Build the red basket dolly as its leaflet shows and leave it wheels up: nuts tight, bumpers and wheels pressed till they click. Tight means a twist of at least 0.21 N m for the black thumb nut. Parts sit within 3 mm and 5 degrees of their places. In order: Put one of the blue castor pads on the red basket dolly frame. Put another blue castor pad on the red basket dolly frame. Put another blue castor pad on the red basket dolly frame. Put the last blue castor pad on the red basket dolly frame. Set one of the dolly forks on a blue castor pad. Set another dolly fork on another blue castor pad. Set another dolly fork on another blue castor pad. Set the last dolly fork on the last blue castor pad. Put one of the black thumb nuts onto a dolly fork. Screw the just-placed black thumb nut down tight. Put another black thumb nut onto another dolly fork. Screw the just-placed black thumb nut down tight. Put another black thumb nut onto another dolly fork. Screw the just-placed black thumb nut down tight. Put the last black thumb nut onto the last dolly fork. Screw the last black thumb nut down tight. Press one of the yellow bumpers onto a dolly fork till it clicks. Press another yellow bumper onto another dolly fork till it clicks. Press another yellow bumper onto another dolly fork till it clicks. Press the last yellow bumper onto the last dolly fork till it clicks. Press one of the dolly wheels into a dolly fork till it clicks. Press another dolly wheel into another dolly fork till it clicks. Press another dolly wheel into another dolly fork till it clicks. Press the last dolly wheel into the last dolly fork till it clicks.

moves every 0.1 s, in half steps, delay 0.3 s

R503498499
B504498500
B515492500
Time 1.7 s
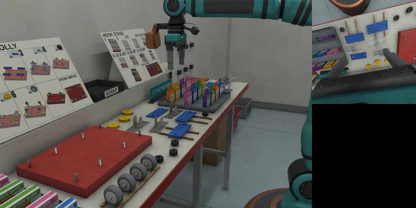C518 R520554540500600500457500410110

B530485500
B543479500
B550476500
B551475500
B547476500
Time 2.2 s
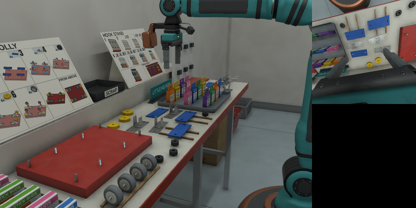C518 R512554549500600500457500410110

B539480500
B526487500
hold
hold
hold
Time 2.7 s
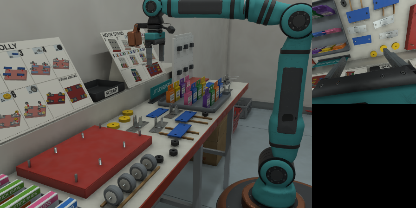C518 R497554569500600500457500410110

hold
hold
hold
hold
R516500522500494500460
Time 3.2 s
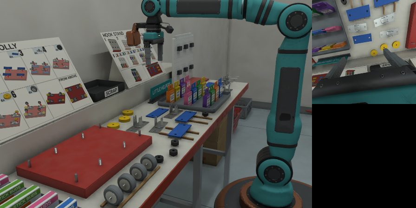C518 R497554569500600500457500410110

R534502548500488500460
R554502581500480500464
R569502600500474500500
R577504613500470500500
R580506616500470500500
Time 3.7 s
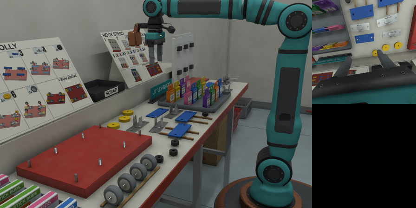C518 R502555575500600500462500407061

R580506616502470501500
R581506619502470501500
R581504619503470499500
R581504619503470499500
R579504618503468499500
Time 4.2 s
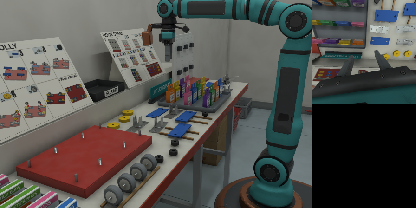C518 R520557603499600499486499401061

R580504616503468499500
R579506618501468498500
R579506618501470498500
R579506618501470498500
R580504616503470499500
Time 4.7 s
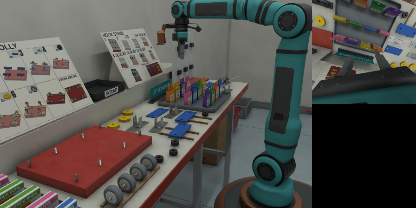C518 R535558626500600499507499400061

R580506616503470499500
R580506616503470499500
R579508618501468498500
R579510618501468498500
R578516615501468498500
